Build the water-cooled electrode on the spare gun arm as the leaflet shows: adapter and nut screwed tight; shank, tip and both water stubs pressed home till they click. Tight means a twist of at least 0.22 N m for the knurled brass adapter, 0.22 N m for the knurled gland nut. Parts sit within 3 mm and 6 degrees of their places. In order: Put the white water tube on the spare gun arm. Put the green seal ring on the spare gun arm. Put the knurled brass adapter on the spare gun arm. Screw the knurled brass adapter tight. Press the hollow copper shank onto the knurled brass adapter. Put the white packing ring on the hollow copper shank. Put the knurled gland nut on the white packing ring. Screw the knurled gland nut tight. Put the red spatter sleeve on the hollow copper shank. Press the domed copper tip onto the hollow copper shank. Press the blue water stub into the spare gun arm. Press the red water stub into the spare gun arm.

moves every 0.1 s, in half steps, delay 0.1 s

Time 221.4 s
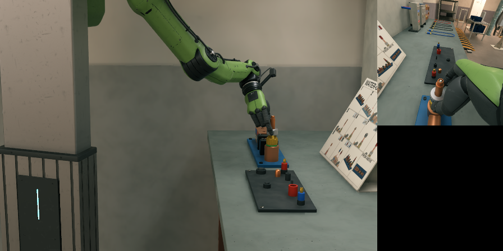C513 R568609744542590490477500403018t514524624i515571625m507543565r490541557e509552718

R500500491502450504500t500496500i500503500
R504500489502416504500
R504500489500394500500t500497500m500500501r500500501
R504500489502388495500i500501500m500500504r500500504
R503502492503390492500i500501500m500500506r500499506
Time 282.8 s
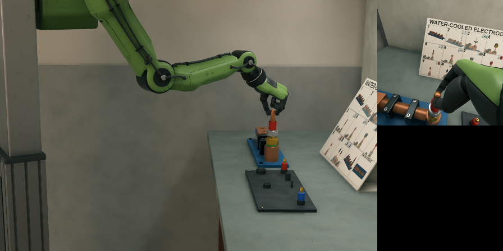C513 R570594742504591542600500491005t516531624i517557626m506545563r490542556e478559689

Rt501513496i501488496m500500501
R500502500t502523492i503479491r500500501
R500504500t503530487i505471486
R500506500i505471485r500501500
R500508500t503530487i503470485
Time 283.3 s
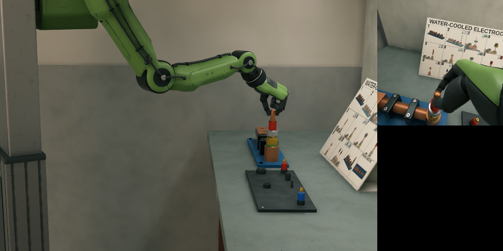C513 R570595742504591542600500491003t516532624i518557626m506545563r490542556e478559689

R500512500i505470485m500500499
Rt504529487
hold
hold
R499512498
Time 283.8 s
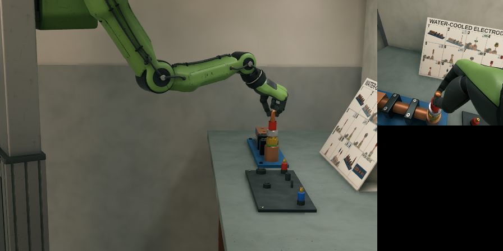C513 R570595742504591542600499491003t516533624i516557626m506545563r490543556e478559689

R499518498
R499522498
R499524498
R499528498
R500530500t500528488
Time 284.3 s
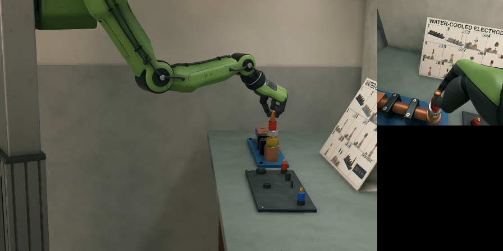C513 R570596742505590542600499491002t518534623i516557626m506545563r490543556e478559689

R500530500
R500528500
R499520498
R499514498
R501508497
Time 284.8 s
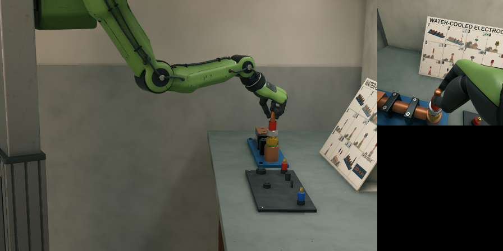C513 R570597742505590543600499491002t519534623i516557626m506545563r490543556e478559689

R499504498t498528488i506469484
R500504500
hold
hold
R499498498
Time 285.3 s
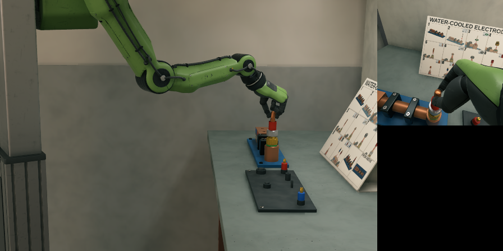C513 R570597742504591542600500491003t518533623i516557626m506545563r490543556e478559689

R500490500
hold
hold
hold
R500498500t500515495i503483493
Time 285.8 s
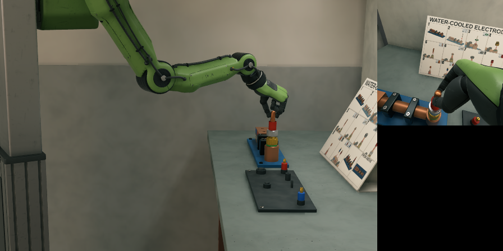C513 R570596742503591542600500491003t516533624i516557626m506545563r490543556e478559689

R500500500t501500500i500499500
Rt500499500i499502500
Rt500498500i499503500
Rt500497499i500503499
Rt499493499i499510499m500500502r500499502
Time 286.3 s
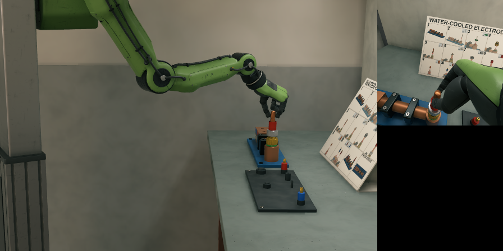C513 R570596742504591542600500491007t517530624i516559626m506545563r490543556e478559689

Rt499490500i499511499m500497504r500498506
Rt499495501i499509500m500500505r500497507
Rm500498505r500498506
R498494501i500501500m500500506r500499504
R498476501t499501500m500500503
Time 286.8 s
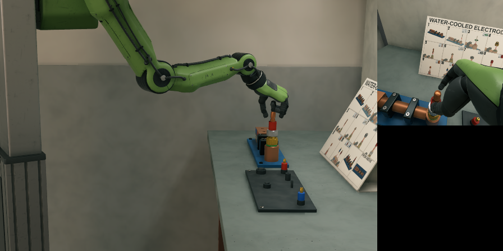C513 R570596742504591542600500491020t516522624i515571625m506544568r490540563e478559689

R498466501m500500502r500500502
R498466501m500500502
R496476502m500500502
R499488503m500500502
R499498503m500501502
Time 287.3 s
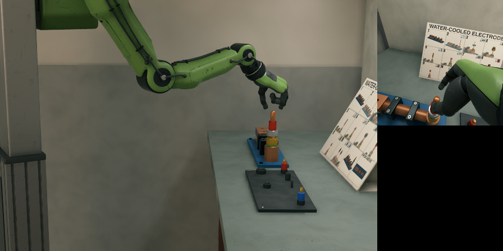C513 R569589742504591542600500491019t515523624i515571625m507543573r490540566e478559689

hold
Rt500505500i500496500
hold
Ri500496500
Rt500504500i500496500
Rt500504500i500496500
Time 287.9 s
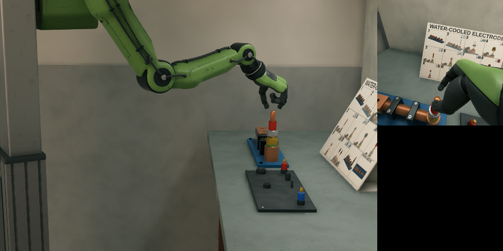C513 R569589742504591542600500491013t515528624i515567625m507544574r490540566e478559689

Rt500504500i500496500
Rt500504500i500496500
Rt500504500i500496500
Rt500504500i500496500
Rt500504500i501496500
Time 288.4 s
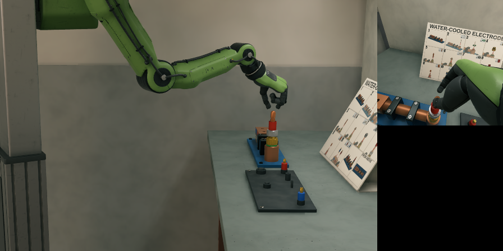C513 R569589742504591542600500491004t515533624i515562625m507544574r490540566e478559689

Rt500504500i501495500
Rt500504500i501495500
Rt500504500i500495500
Rt500504500i500495500
Rt499504500i500496500
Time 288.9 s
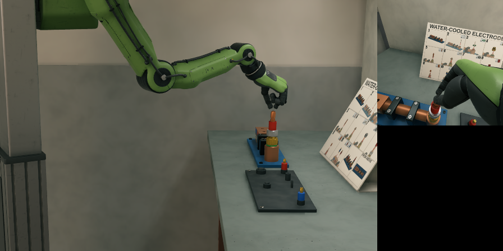C513 R569589742504591542600500491000t515538624i516556626m507544574r490540566e478559689

Rt500507498i501492498m500500499r500500499
Rt502518493i504481492m500500497r500500497
Rt503523490i505477489
Rt501514495i502486495m500500497r500500497
R500502500t501504499i501497499m500500497r500500497
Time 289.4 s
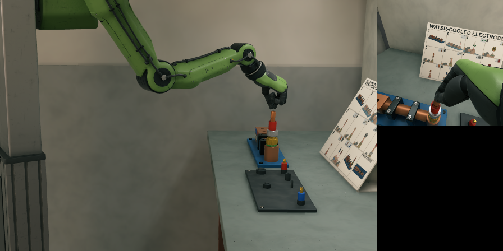C513 R569589742504591542600500491000t515542624i517551625m507544572r490540564e478559689

R500508500t501503499i501497499m500500497r500500497
R500512500t501503498i501497499m500500497r500500497
R500512500t500502499i500501500m500500499r500501500
R501510502t500502499m500500502r500501503
R500508500t500504499i500501500m500500504r500500504
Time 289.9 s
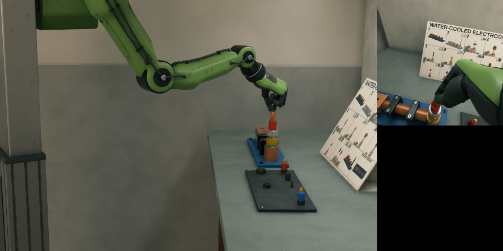C513 R569591742504591542600500491000t515539624i517550625m507544568r490540560e478559689

R500510500500500500500t501513496i502492497
R500514500t500506499i500499500
R500516500t501511497i501494498
R498518501t501512497m500500499r500500499
R498522501i501493497
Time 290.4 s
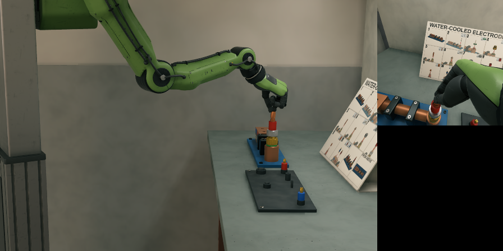C513 R569592742505590542600499491000t515539625i518549625m507544572r490540564e478559689

R500524500i500492497
R499524498i500491497
hold
hold
Rt501511497
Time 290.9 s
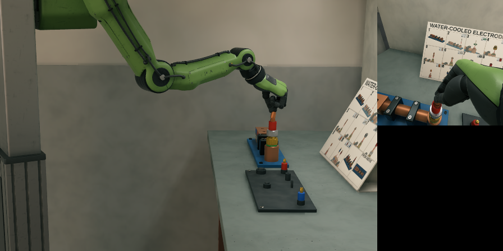C513 R569592743505590543600498491000t515541625i517551625m507544571r490540563e478559689

hold
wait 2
R497524497
hold
R494524496
R494524496
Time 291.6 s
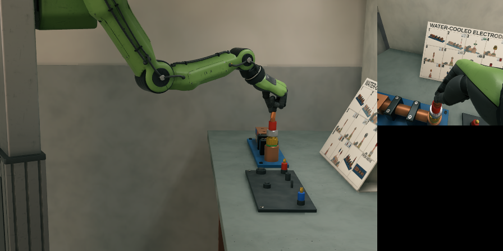C513 R569592743505590543600498491000t515541625i517551625m507544571r490540563e478559689

R494524496
hold
hold
R497524497
hold
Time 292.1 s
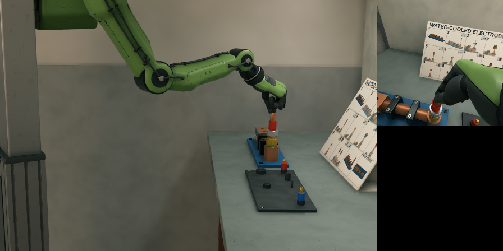C513 R569592743505590543600498491000t514540625i517551625m507544571r490540563e477559689

hold
R497526499
hold
R497528499
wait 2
R497520499
R499514498
R500508500
R500500500
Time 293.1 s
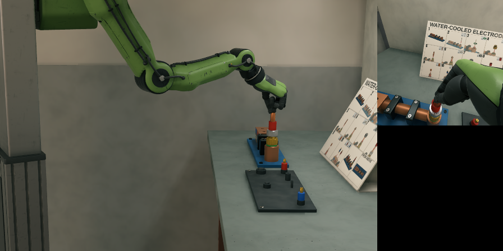C513 R569592743505590543600499491000t514540625i517550625m507544571r490540563e477559689

R502496499
R502494499t502510497i501494498m500500501r500500501
R500494500t501505499i500498500m500500502r500500502
R500496500t501498499i499504500m500500503
Rt501489499i498511500r500500502
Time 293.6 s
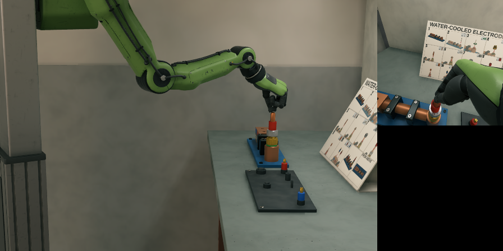C513 R569591742504591542600500491000t514540625i517551625m507544572r490540564e478559689

Rt501485499i498516500
Ri499515500r500500501
Rt500492500
Rt500497500
hold
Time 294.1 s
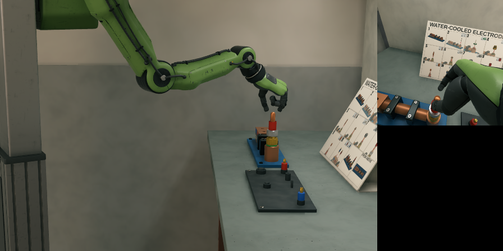C513 R569591742504591542600500491016t515526624i515568625m507544574r490540566e478559689

hold
R500502500
R500512500
R500522500
R501524502
R501520502
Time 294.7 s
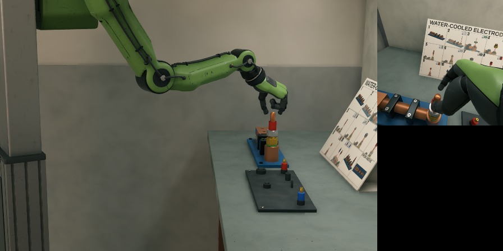C513 R569594742504591542600500491016t515525624i515569625m507544574r490540566e478559689

R500510500
hold
R500500500
hold
Rt500505500i500496500
R500500500t500506500i500495500
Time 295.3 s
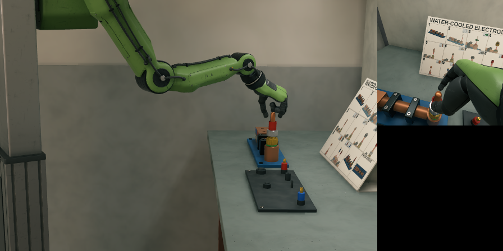C513 R569596743504591542600500492016t515525624i515569625m507544574r490540566e478559689

hold
Rt500505500i500495500
Rt500504500i500495500
Rt500504500i500495500
Rt500499500i501495500
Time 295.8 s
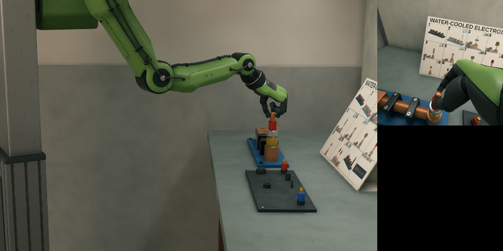C513 R569596743504591542600500491006t515532625i515562626m507544574r490540566e478559689

Rt500501500i500499500
Rt500509497i501492497m500500499r500500499
Rt501517494i502485494m500500497r500500497
Rt502522492i503481492
R500498500t502520493m500500497r500500497
R500496500m500500497r500500497
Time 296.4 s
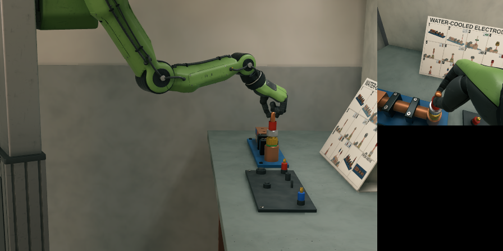C513 R569596743504591542600500491002t515534624i516559625m507544571r490540563e478559689

R500494500m500500497
R500492500t502520493m500500497r500500497
hold
Rm500500497r500501497
hold
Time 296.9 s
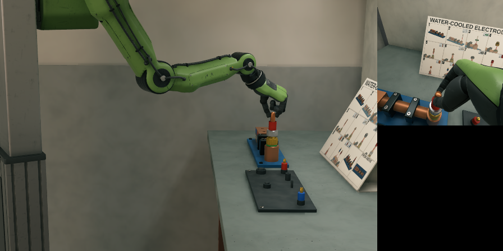C513 R569596743503591542600500491003t515534624i516559625m507544567r490540559e478559689

hold
R500498500t501510497i501491497
R500500500t500501500i500501500m500500501r500499501
R500500500t500499500i500502500
Rt500498500i500503500
Rt500497500i499503500
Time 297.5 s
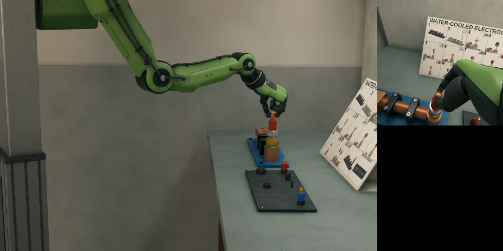C513 R569596743504591542600500491005t515532625i516560625m507544566r490541558e478559689

Rt500493499i499508500m500500502r500500502
Rt500492499i499508500m500499505r500500505
Rt501494500r500500505
R497502499i500503500m499499505r500500505
Rm499500502
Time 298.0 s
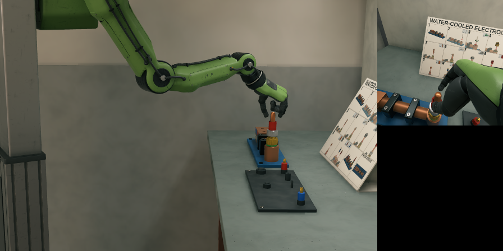C513 R570596742504591542600500491017t515524624i515569625m507544570r490540562e478559689

Rm499500502r500500502
Rm500500502
Rr500500501
hold
R499494487500504500500
R496482462500508500500
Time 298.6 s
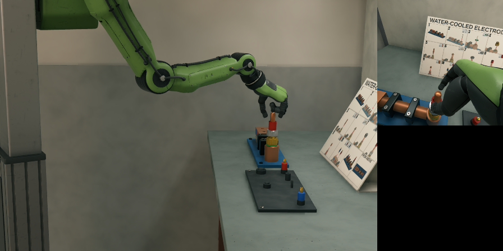C513 R569596742504591542600500491019t515523625i515570625m506543574r490540566e478559689

R495486434500514500500
R496502414500520500500
R498516402500524500500i500501500
R501522399500524500500
R500524397500524500500
